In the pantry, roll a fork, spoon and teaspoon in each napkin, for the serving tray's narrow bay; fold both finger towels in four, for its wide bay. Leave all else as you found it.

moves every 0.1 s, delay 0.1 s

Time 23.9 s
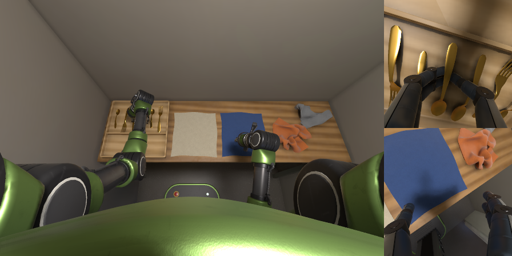C566 R578694314542589516585467460126t500425646i512574647m488574647e554649214 L430724359500600500402500482002t500509643i512491646m488490645e449649278 E500566

Lm500501500
hold
Lt500499500
hold
L500499499
Lt500501501i500499500m500499501
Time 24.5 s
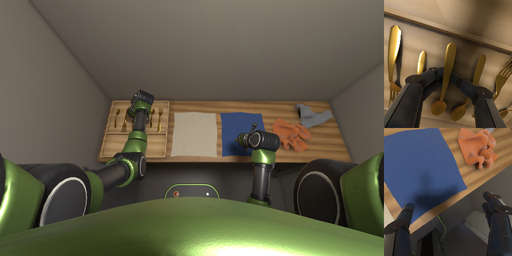C566 R578694314542589516585467460126t500425646i512574647m488574647e554649214 L430724359500600500402500483000t500507643i512493645m488492645e449649278 E500566

Lt500502501
Li500498501m500498501
Lt500502501
Lt500502501i500498501
Lt500502501
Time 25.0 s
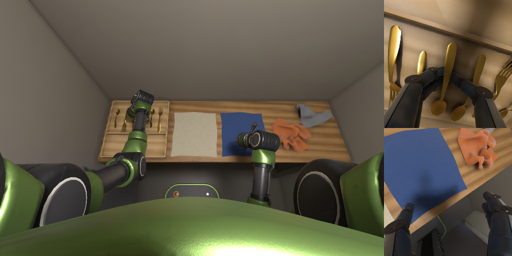C566 R578694314542589516585467460126t500425646i512574647m488574647e554649214 L430724359500600500402500483002t500509644i512491646m488490646e449649278 E500566

Lm500499501
L501499500t500502501
hold
Li500499500m500499500
L500499499
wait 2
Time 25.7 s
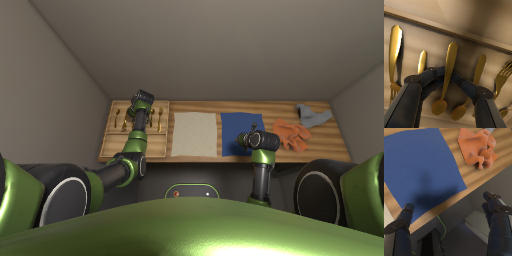C566 R578694314542589516585467460126t500425646i512574647m488574647e554649214 L430724360500600500402500483006t500511645i512489646m488489646e449649278 E500566

hold
Lt500503500i500498500m500498500
Lt500507500i500494500m500494500
Lt500509500i500492500m500492500
Li500493500
hold
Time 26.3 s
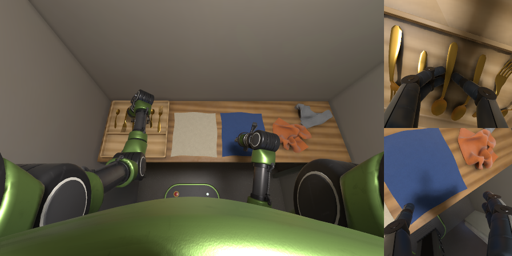C566 R578694314542589516585467460126t500425646i512574647m488574647e554649214 L430724359500600500402500483016t500517645i512485646m488484646e449649278 E500566

hold
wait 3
L500496499
L501492498500501500500
L501486495500502500500
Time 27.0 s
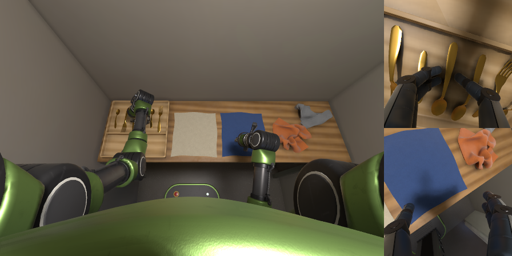C566 R578694314542589516585467460126t500425646i512574647m488574647e554649214 L430724360500600500402500483024t500521645i512480646m488480646e449649278 E500566

L502482493500504500500
L502481489500504500500
L502481486500504500500
L502484485500504500500
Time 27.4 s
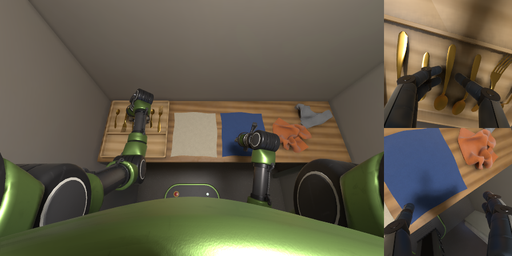C566 R578694314542589516585467460126t500425646i512574647m488574647e554649214 L430719358500600500401500486024t500521645i512480646m488480646e449650275 E500566

L501488487
L501492491500502500500
hold
L500498498
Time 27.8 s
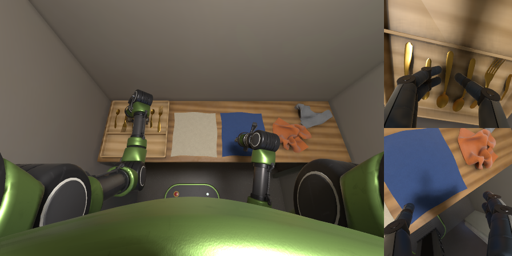C566 R578694314542589516585467460126t500425646i512574647m488574647e554649214 L431715354500600500401500489024t500521645i512480646m488480646e449652270 E500566

hold
hold
Lt500503501i500497501m500497501
Lt500516504i500484504m500484504
Lt500534504i500470504m500470504
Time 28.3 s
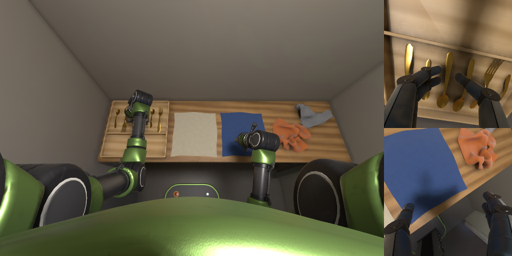C566 R578694314542589516585467460126t500425646i512574647m488574647e554649214 L431715354500600500401500489026t500522646i512479647m488479647e449652269 E500566

Lt500545500i500455500m500455500
Lt500536497i500464497m500463497
Lt500525496i500474496m500473496
Lt500512497i500487497m500487497
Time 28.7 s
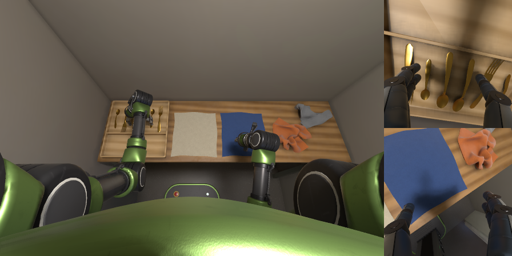C566 R578694314542589516585467460126t500425646i512574647m488574647e554649214 L431715354500600500401500489115t500567648i512436649m488435649e449652269 E500566

hold
hold
L500500499t500492500i500508500m500507500
L501502498t500488500i500511500m500511500
L501504498t500489500i500511500m500511500
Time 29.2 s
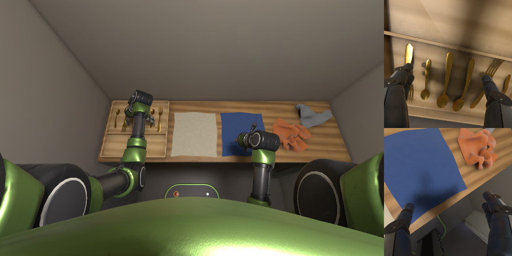C566 R578694314542589516585467460126t500425646i512574647m488574647e554649214 L431715354500600500401500489126t500574646i512428647m488428647e449652269 E500566

L501505497t500490499i500510499m500510499
L500506497t500489499i500510499m500510499
L500506496t500489500i500511500m500510500
L500506496t500488500i500512500m500511500
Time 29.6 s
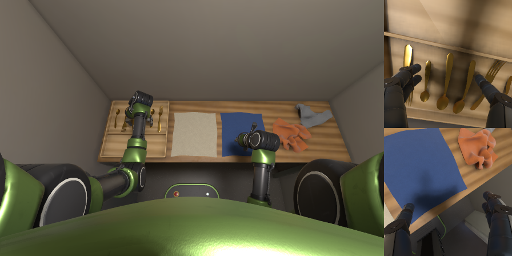C566 R578694314542589516585467460126t500425646i512574647m488574647e554649214 L431716353500600500401500489099t500559646i512443647m488443647e449652269 E500566

L500506496t500488497i500512497m500512498
L500506497t500488493i500512492m500511494
L500506497t500487487i500513486m500512488
L500505497t500487487i500512487m500512486
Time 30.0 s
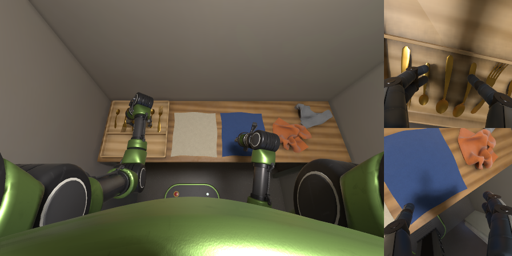C566 R578694314542589516585467460126t500425646i512574647m488574647e554649214 L431718353500600500401500489069t500544643i512458644m488457645e449652268 E500566

L501503497t500489490i500511491m500511489
Lt500489495i500510496m500511494
Lt500500499i500499499m500500499
L500500499t500497498i500502499m500503499
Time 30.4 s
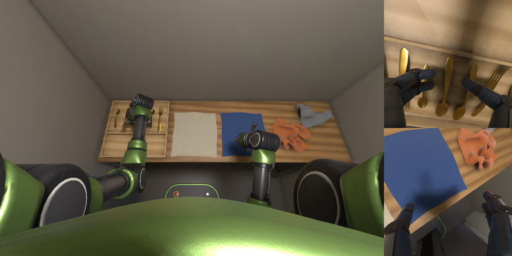C566 R578694314542589516585467460126t500425646i512574647m488574647e554649214 L431720352500600500401500489040t500529630i512473631m488471631e449652268 E500566

Lt500496500i500504500m500503500
Li500505500m500505500
Li500504500m500505500
Lt500498500m500502500
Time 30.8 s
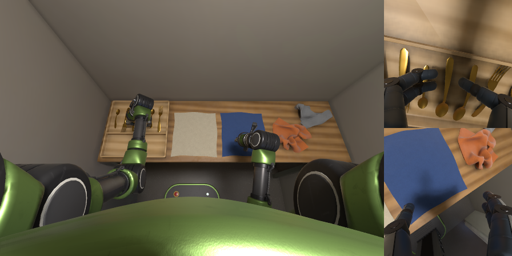C566 R578694314542589516585467460126t500425646i512574647m488574647e554649214 L431720352500600500401500489032t500525629i512476630m488475630e449652268 E500566

L500500499
L500502499t500495500i500505500m500505500
L500506498
L500510498
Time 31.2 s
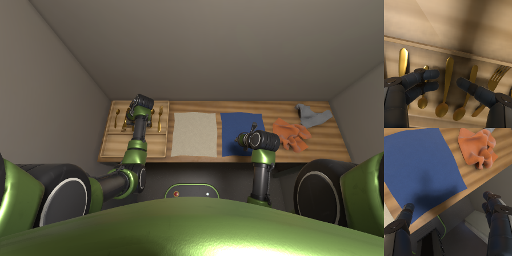C566 R578694314542589516585467460126t500425646i512574647m488574647e554649214 L431720352500600500401500489025t500521629i512479630m488479630e449652268 E500566

L499513498t500498499m500501500
L499515498t500499500m500501500
L499513498
L500511498
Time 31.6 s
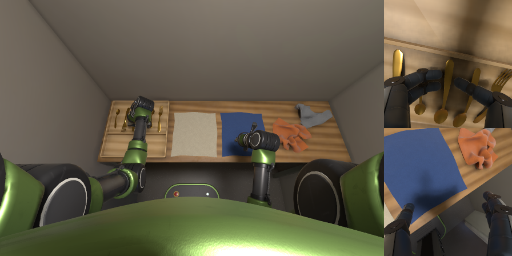C566 R578694314542589516585467460126t500425646i512574647m488574647e554649214 L431724352500600500401500489020t500518629i512482630m488482630e449652268 E500566

L500507498
hold
hold
hold
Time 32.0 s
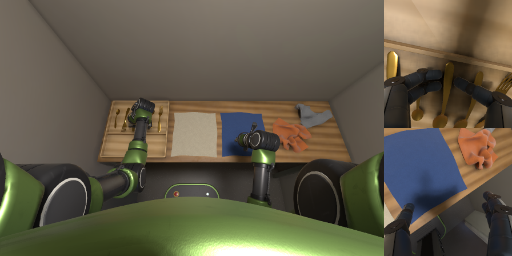C566 R578694314542589516585467460126t500425646i512574647m488574647e554649214 L431727351500600500401500489019t500518629i512482630m488482630e449652269 E500566

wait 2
L500500499
hold
L500501499
hold
L500501500
L500501500
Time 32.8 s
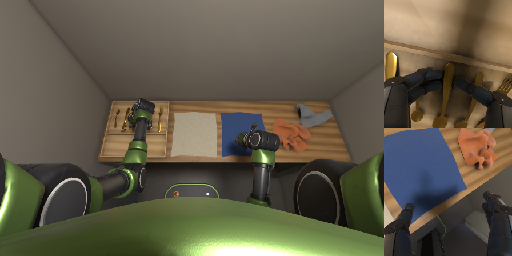C566 R578694314542589516585467460126t500425646i512574647m488574647e554649214 L431727351500600500401500489019t500518629i512482630m488482630e449652269 E500566

hold
L500501499
hold
hold
hold
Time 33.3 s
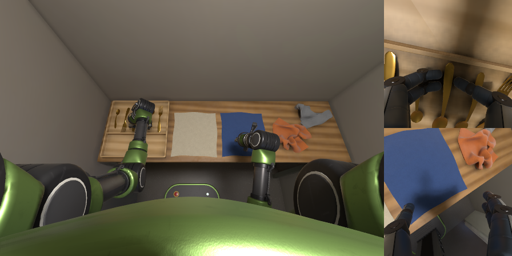C566 R578694314542589516585467460126t500425646i512574647m488574647e554649214 L431728351500600500401500489019t500518629i512482630m488482630e449652269 E500566

hold
L500500499
L500501499t500501500
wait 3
Lt500501501
hold
L500501499
hold
hold
Lt500496501i500505500m500505500
hold
L501500499i500505500m500505500
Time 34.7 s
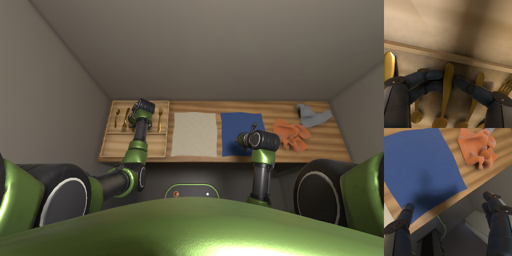C566 R578694314542589516585467460126t500425646i512574647m488574647e554649214 L431728351500600500401500489016t500517629i512484630m488484630e449652269 E500566

Lt500496500i500505500m500505500
Lt500500501i500500501m500501500
Lt500498498i500501499m500501499
Lt500497498m500501499
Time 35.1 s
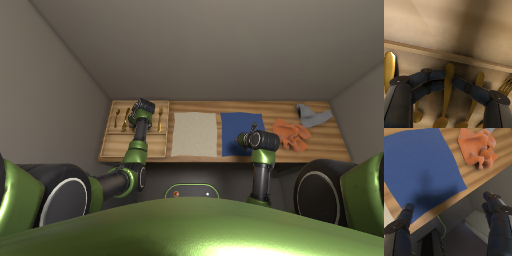C566 R578694314542589516585467460126t500425646i512574647m488574647e554649214 L431728351500600500401500489010t500515630i512487631m488487631e449652269 E500566

hold
Lt500497499i500502499m500502499
hold
hold
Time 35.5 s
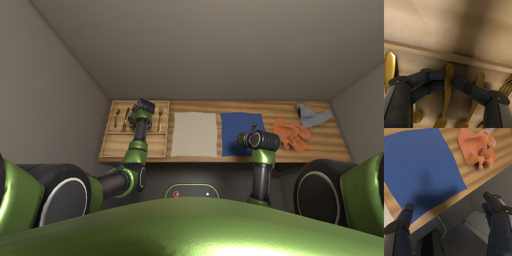C566 R578694314542589516585467460126t500425646i512574647m488574647e554649214 L431728351500600500401500489008t500513628i512487630m488488630e449652269 E500566

L500498499i500502500
L500497499
L501494499m500501500
L501491499i500502499
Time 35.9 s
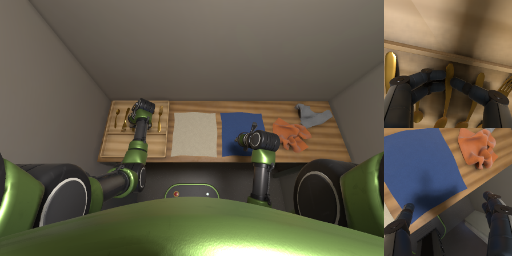C566 R578694314542589516585467460126t500425646i512574647m488574647e554649214 L431728351500600500401500489006t500512628i512488630m488489630e449652269 E500566

L500489499t500498500i500503499m500502500
L500488499
L499490499t500497499
L500492499m500502499
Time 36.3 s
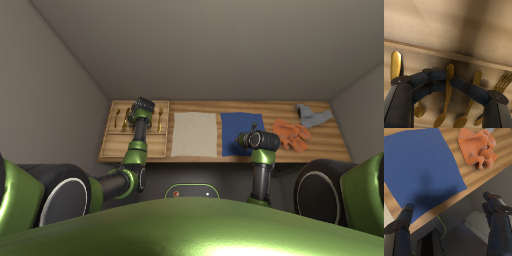C566 R578694314542589516585467460126t500425646i512574647m488574647e554649214 L431725351500600500401500489005t500512629i512490630m488490630e449652268 E500566

Lt500497498
hold
Li500502500
hold
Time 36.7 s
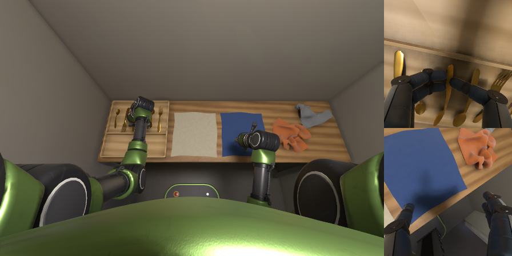C566 R578694314542589516585467460126t500425646i512574647m488574647e554649214 L431723351500600500401500489003t500511628i512490630m488491629e449652268 E500566

hold
Lt500496499i500504498m500503499
Lt500494497i500506497m500505498
Lt500494497
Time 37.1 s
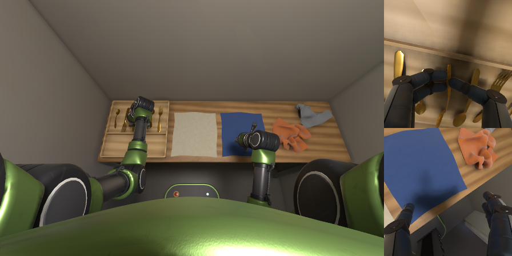C566 R578694314542589516585467460126t500425646i512574647m488574647e554649214 L431723351500600500401500489000t500509627i512491630m488493629e449652268 E500566

Lt500493497i500507497m500505498
Lm500505498
Lm500506497
Li500507497
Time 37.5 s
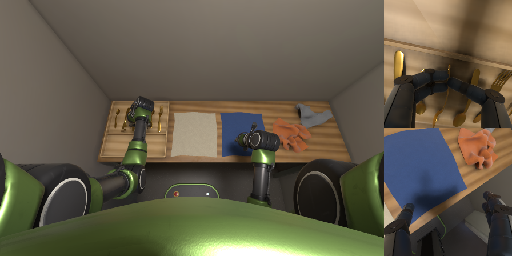C566 R578694314542589516585467460126t500425646i512574647m488574647e554649214 L431723351500600500401500489000t500507627i512493629m488494629e449652268 E500566

Lt500493496
Lm500507497
hold
L500497499
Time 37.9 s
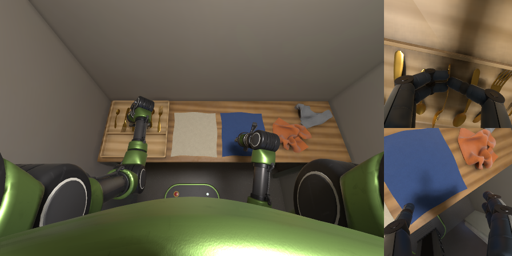C566 R578694314542589516585467460126t500425646i512574647m488574647e554649214 L431723351500600500401500489000t500507628i512493630m488494629e449652268 E500566

L500494499
L500490498
L501485498
L501481498i500507496m500507495
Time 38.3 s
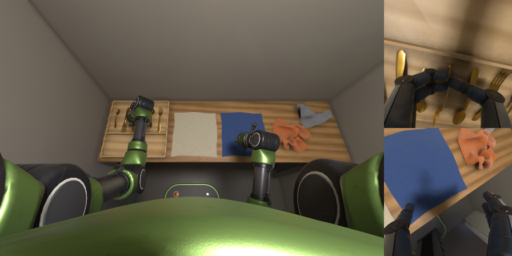C566 R578694314542589516585467460126t500425646i512574647m488574647e554649214 L431722351500600500401500489000t500507628i512493630m488494630e449652267 E500566

L502478499
L502480499
L502483499
L502488498
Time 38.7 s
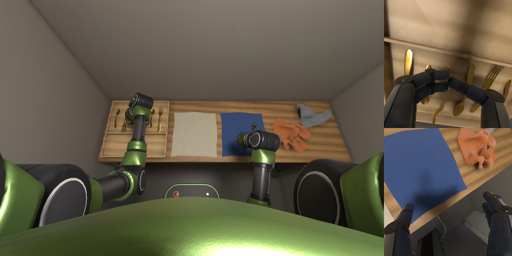C566 R578694314542589516585467460126t500425646i512574647m488574647e554649214 L432716351500600500401500489000t500507628i512494630m488494629e450653267 E500566

hold
hold
hold
Lt500493497m500508495
hold
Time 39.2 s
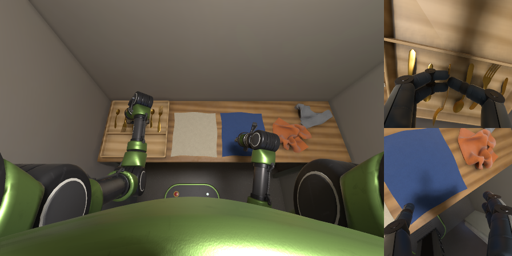C566 R578694314542589516585467460126t500425646i512574647m488574647e554649214 L432713351500600500401500489000t500507628i512494630m488494629e450653266 E500566

L501499499
L508499496501500500500
L517499493503500499500
L529499489504500499500
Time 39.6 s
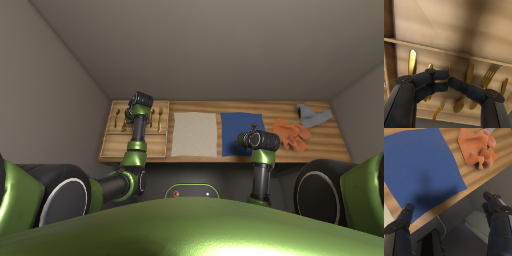C566 R578694314542589516585467460126t500425646i512574647m488574647e554649214 L432713350500600500401500489000t500508628i512494630m488494629e450653266 E500566

L539498487506499498500i500506497m500508494
L545498486507499497500
L548499484507499497500
L548500484507499497500
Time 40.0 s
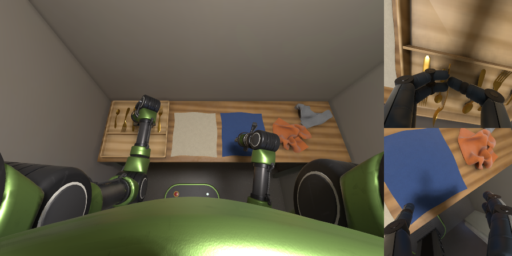C566 R578694314542589516585467460126t500425646i512574647m488574647e554649214 L443713347502600506401502489000t500508628i512493630m488494629e451654260 E500566

L549500484507499497500
L549499484507499497500
L550499484507499497500
L550501484506499497500
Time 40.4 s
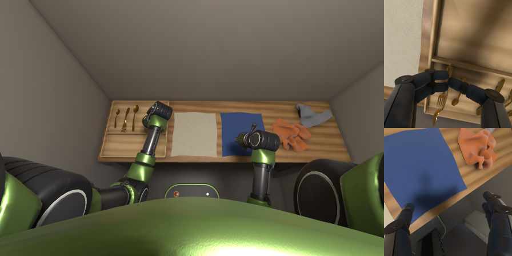C566 R578694314542589516585467460126t500425646i512574647m488574647e554649214 L458713343504599513401506488000t500508628i512493630m488494629e452654254 E500566

L550504485505499498500m500509493
L550506485
L550507485502500499500
L549509485
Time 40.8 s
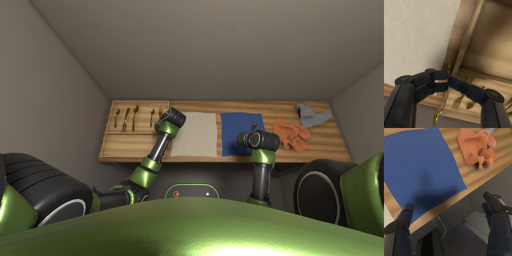C566 R578694314542589516585467460126t500425646i512574647m488574647e554649214 L474714339506598519401508487000t500508628i512493630m488494629e452655252 E500566

L548510485501500500500
L548510485501500500500
L549509485
L550508485501500500500
